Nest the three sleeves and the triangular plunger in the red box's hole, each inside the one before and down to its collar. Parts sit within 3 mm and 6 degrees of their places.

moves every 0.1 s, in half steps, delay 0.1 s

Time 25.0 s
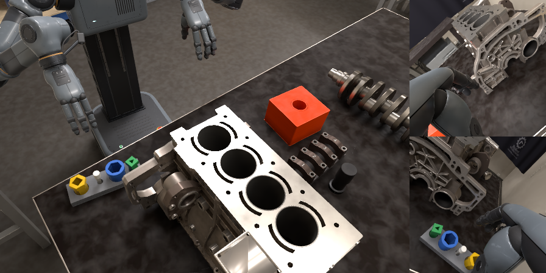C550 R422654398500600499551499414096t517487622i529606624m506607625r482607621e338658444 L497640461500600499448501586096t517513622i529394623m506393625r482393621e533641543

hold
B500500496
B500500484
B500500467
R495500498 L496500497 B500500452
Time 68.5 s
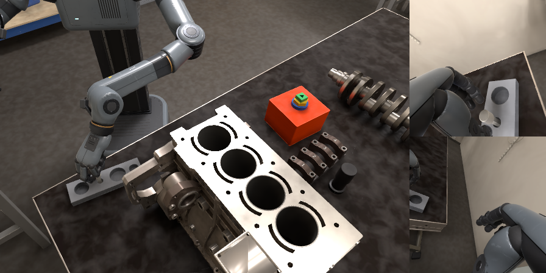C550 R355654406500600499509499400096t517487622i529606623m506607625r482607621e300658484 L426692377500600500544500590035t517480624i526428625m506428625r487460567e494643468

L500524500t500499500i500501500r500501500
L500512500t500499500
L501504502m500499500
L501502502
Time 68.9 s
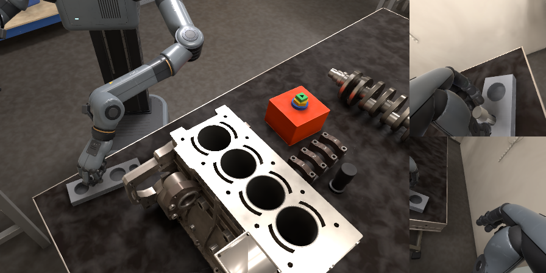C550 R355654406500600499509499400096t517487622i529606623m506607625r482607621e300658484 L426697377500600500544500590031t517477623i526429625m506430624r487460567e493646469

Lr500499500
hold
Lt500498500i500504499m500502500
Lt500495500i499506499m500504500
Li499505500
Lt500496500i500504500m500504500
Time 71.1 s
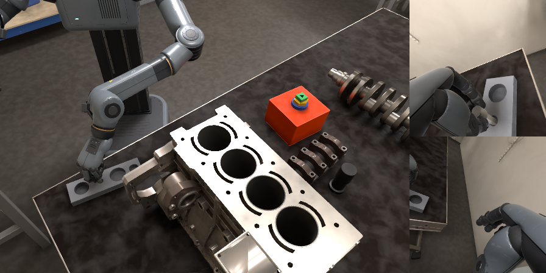C550 R355654406500600499509499400096t517487622i529606623m506607625r482607621e300658484 L426693377500600500544500590011t516467623i525439625m506441624r487459561e494645469

L514418504499490498500i499511496r500499497
L530412513500488500500
L550414520501486502500t503482494
L568424531501486502500t503479493i499512496m500509496r500499499
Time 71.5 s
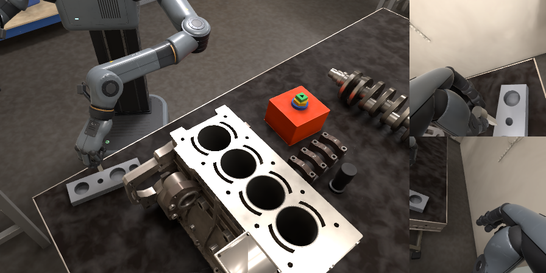C550 R355654406500600499509499400096t517487622i529606623m506607625r482607621e300658484 L431676379500600499537501593011t516468623i525439625m506441624r487458558e498637469

L579436539502486499500t503477491i499513495m500510495
L585450542502484499500t503476491i499514495m500511495r500499499
L587458545502484499500e563472556
L591468552502486499500t504476491e564472565
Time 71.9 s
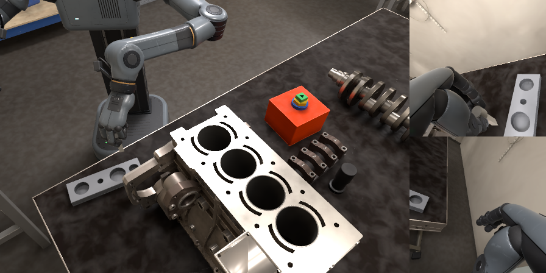C550 R355654406500600499509499400096t517487622i529606623m506607625r482607621e300658484 L448662387500600499526501597010t516467623i525439625m506442624r486457557e511632478

L593472556502486499500e560472572
L591478557503484501500e556472581
Re500500500 L589480558501484502500e548464583
L589484561502486499500
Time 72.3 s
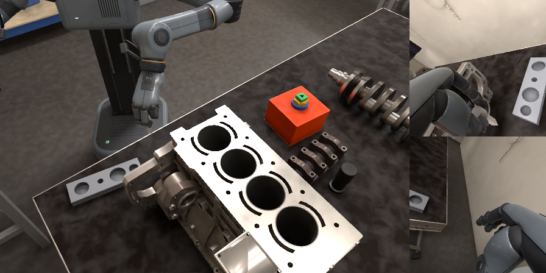C550 R355654406500600499509499400096t517487622i529606623m506607625r482607621e300657484 L468656400500600499515501599010t516467623i525439625m506442624r486457556e525625494

L588488563502486499500
L590488562501486502500
L591490564503484501500
L588492563502484499500
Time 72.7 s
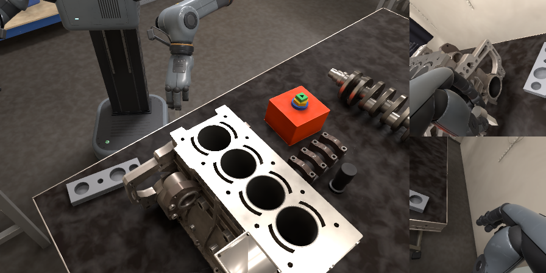C550 R355654406500600499509499400096t517487622i529606623m506607625r482607621e300658484 L487654414500600499504501600010t516467623i525439625m506442624r486457556e533615515

L588494563502486499500
L590494562502486499500t503483494i499511496m500507496
L589496561500486500500m500507497
L591498557500486500500e460440568
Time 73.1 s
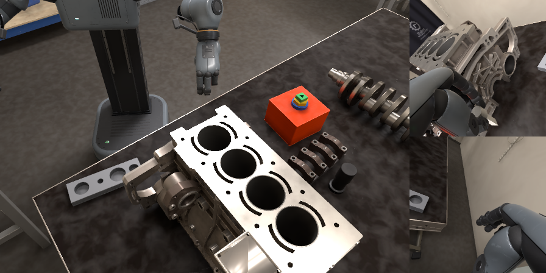C550 R355654406500600499509499400096t517487622i529606623m506607625r482607621e300658484 L507653428500600499492501600011t517467623i525439625m506442624r486457556e529595537

L593498556502484499500t503482494
L594500550502484499500t503479493i499512496m500509496
L596502550502486499500t503481494m500508496
L600500545502486499500t503480493m500509496
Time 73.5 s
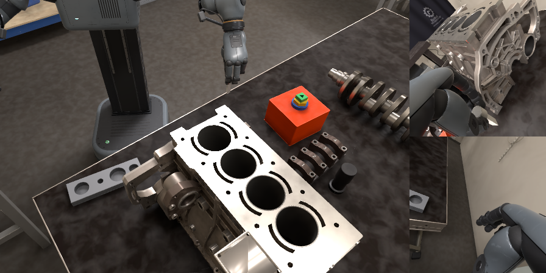C550 R355654406500600499509499400096t517487622i529606623m506607625r482607621e300658484 L528653439500600499480501598011t517467623i525439625m506442624r486457556e521584550

L601500538502484499500t503477491i499514495m500510495
L603502530502484499500t503476491
L604502522500486500500
L606504514500486500500i499515495
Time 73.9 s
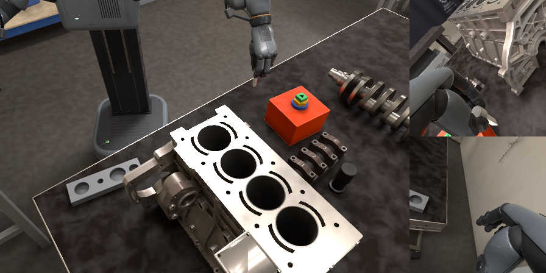C550 R355654406500600499509499400096t517487622i529606623m506607625r482607621e300658484 L550653447500600499469501595010t517467623i525439625m506442624r486457556e518582554

L605504508502484499500
L605506499502484499500
L605508492501486497500
L595512486501486497500
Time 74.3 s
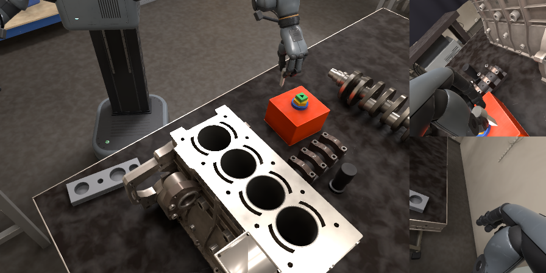C550 R355654406500600499509499400096t517487622i529606623m506607625r482607621e300658484 L574654448500600500459500591010t516467623i525439625m506442624r486457556e523587549

L580514483500488500500
L556516485499492498500
L533516489
L515510494501500497500
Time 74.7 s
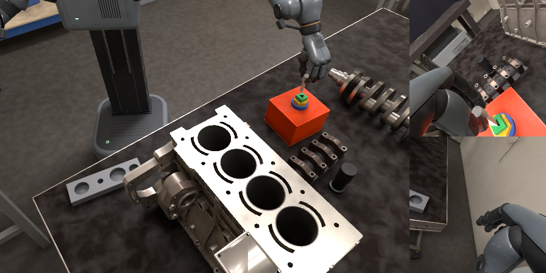C550 R355654406500600499509499400096t517487622i529606623m506607625r482607621e300658484 L590657445499600499452500588010t516467623i525439625m506442624r486457556e529595540

Lt503483495i499511496m500507497
Lt503484495
hold
L498500501498498501500
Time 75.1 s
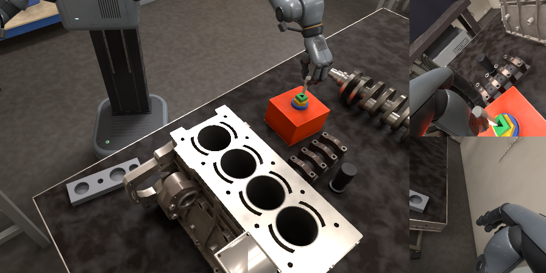C550 R355654406500600499509499400096t517487622i529606623m506607625r482607621e300658484 L591658444500600500453500588011t517468623i525439625m506442624r486457556e530597538

L499504503496492505500
L502506503490488508500
L501508502492492507500
L498510501
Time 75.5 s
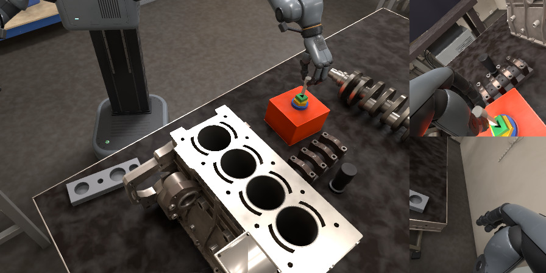C550 R355654406500600499509499400096t517487622i529606623m506607625r482607621e300658484 L591659444497600495447502585011t517468623i525439625m506442624r486457556e530596539

L497510499
L499510498
L500510500
L501508502
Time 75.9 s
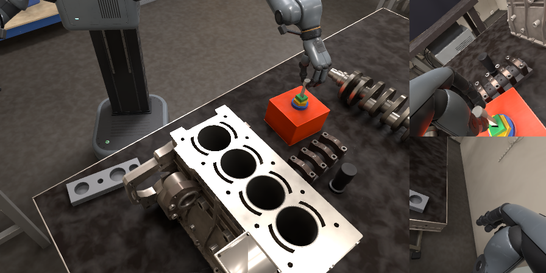C550 R355654406500600499509499400096t517487622i529606623m506607625r482607621e300658484 L591661444496600495447502585011t517468623i525439625m506442624r486457556e530596539

hold
hold
hold
L500514500
L500530500
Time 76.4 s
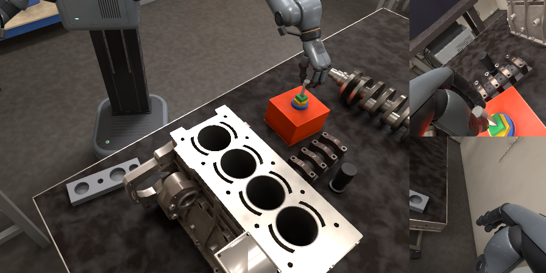C550 R355654406500600499509499400096t517487622i529606623m506607625r482607621e300658484 L591662444496600495447502585011t517468623i525439625m506442624r486457556e530597539

L501538497
L501538497
L500530500
L500522500
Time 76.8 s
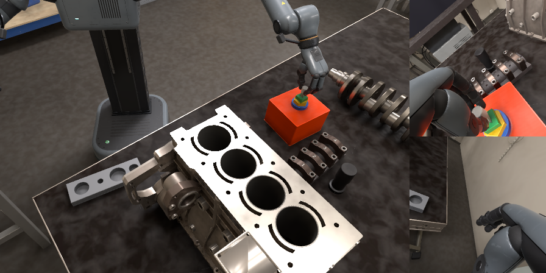C550 R355654406500600499509499400096t517487622i529606623m506607625r482607621e300658484 L591669444496600495447502585011t517468623i525439625m506442624r486457556e531599537

L500514500
L500510500
hold
hold
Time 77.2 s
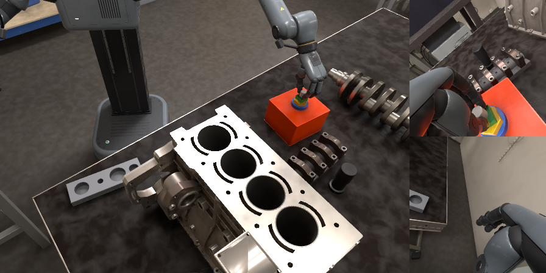C550 R355654406500600499509499400096t517487622i529606623m506607625r482607621e300658484 L591673444496600495447502585011t517468623i525439625m506442624r486457556e531600536

hold
L500502500t501491498i500506498m500503499
Lt500501500i500501500m500501500
Li500499500m500499500
Lt500501500i500498500m500498500
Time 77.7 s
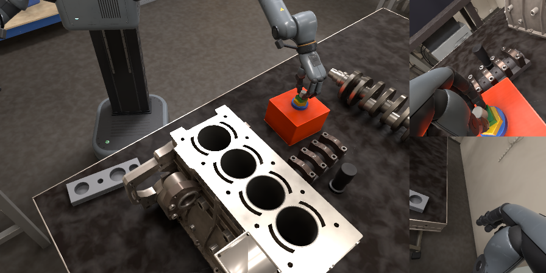C550 R355654406500600499509499400096t517487622i529606623m506607625r482607621e300658484 L591673444496600495447502585013t517470624i525439625m506442624r486457556e531600536

Lt500501500i500497500m500497500
L500498500t500502500i500496500m500496500
L500478500t500508499i501490500m500489500r500501504
L501454502t500512499i501486499m500483500r500501505
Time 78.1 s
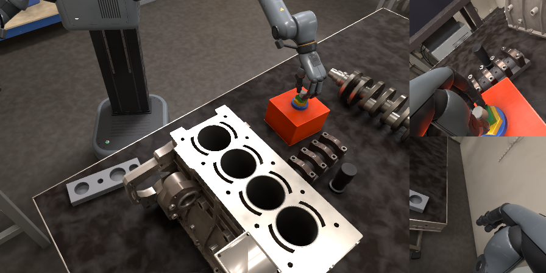C550 R355654406500600499509499400096t517487622i529606623m506607625r482607621e300658484 L591673444496600495447502585018t516472624i525436625m506438624r486457556e531600537

L501436511t500515500i501485500m500482501r500501505
L500428521r500501505
L502436536m500495500r500501505
L506454547r500501504
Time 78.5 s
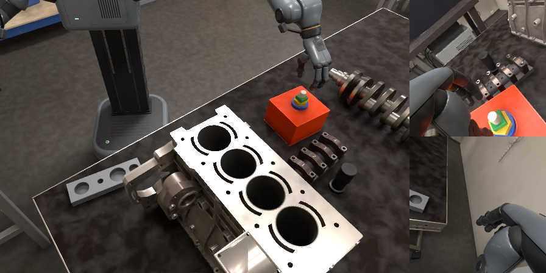C550 R355654406500600499509499400096t517487622i529606623m506607625r482607621e300658484 L591659447496600495447502585050t516487624i527420625m506419625r487459563e529595540

L506468544
L503482535r500500501
L502492520r500500501
hold
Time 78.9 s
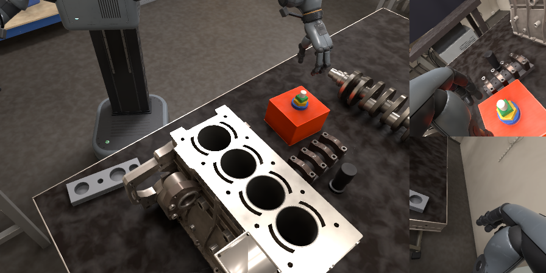C550 R355654406500600499509499400096t517487622i529606623m506607625r482607621e300658484 L592653456496600495447503585052t516488624i527419625m506419624r487460566e526590546

hold
L500500500
hold
hold
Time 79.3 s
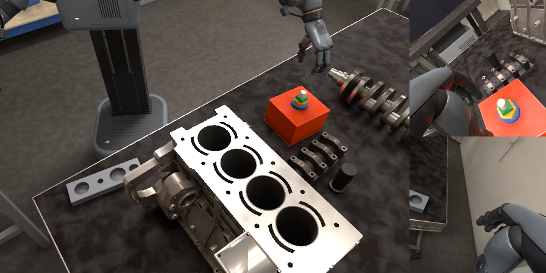C550 R355654406500600499509499400096t517487622i529606623m506607625r482607621e300658484 L592653456496600495447502585052t516488624i527419625m506419624r487460567e525590546

hold
hold
hold
hold
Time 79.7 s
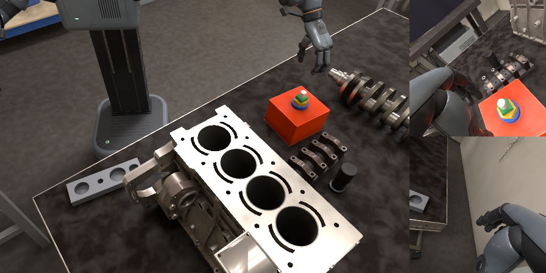C550 R355654406500600499509499400096t517487622i529606623m506607625r482607621e300658484 L592653456496600495447502585052t516488624i527419625m506419624r487460567e525590546

hold
hold
hold
hold
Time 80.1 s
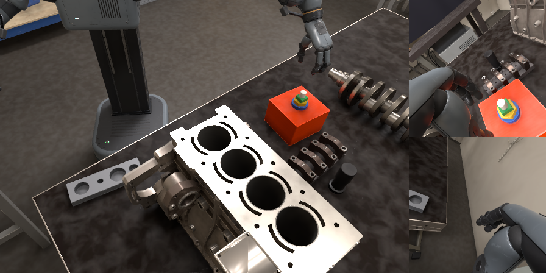C550 R355654406500600499509499400096t517487622i529606623m506607625r482607621e300658484 L592653456496600495447502585052t516488624i527419625m506419624r487460567e525590546

done
